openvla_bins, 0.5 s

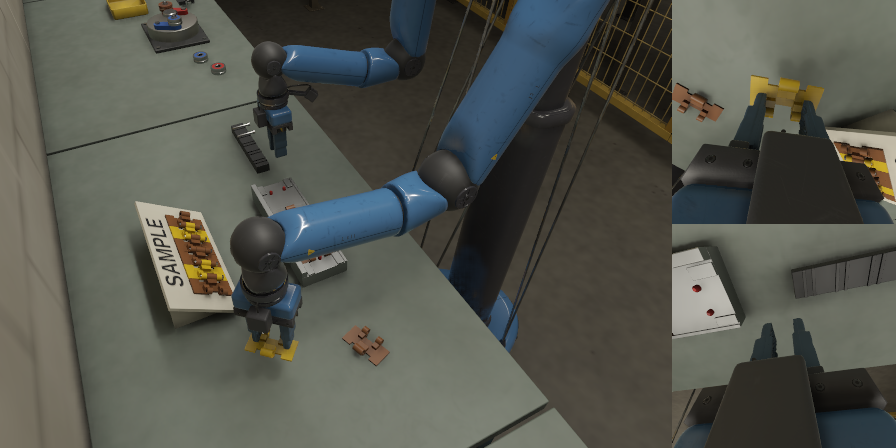R -139 -183 1190, 0 71 71, -45 -63 63, 24. L -104 184 821, 0 70 71, -97 -18 17, 43. Base. Camera 797, 0 -70 -71

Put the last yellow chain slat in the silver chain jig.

98 84 173 128 128 128 64 128 97 158 128 179 180 88 128 128 128
